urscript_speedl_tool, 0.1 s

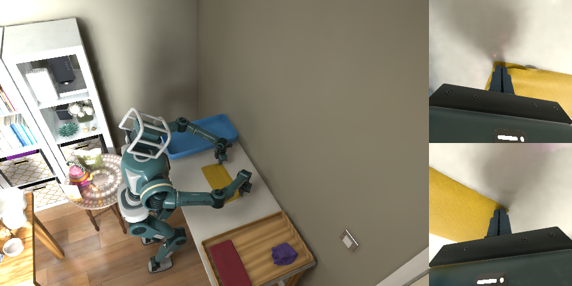R 250 1674 1095, 0 100 0, 94 0 -33, 2. L 115 1672 1354, 0 100 0, 43 0 -90, 2. Base. Camera 2451, 3 73 68, 100 -4 0

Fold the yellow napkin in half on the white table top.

speedl(in_tool([0.005, 0.021, -0.002, 0.00, 0.00, 0.00]), a=5) # right
rq_move(255) # right
speedl(in_tool([0.005, -0.003, 0.000, 0.00, 0.00, 0.00]), a=5) # left
rq_move(255) # left
set_base([0.000, 0.000, 0.00])
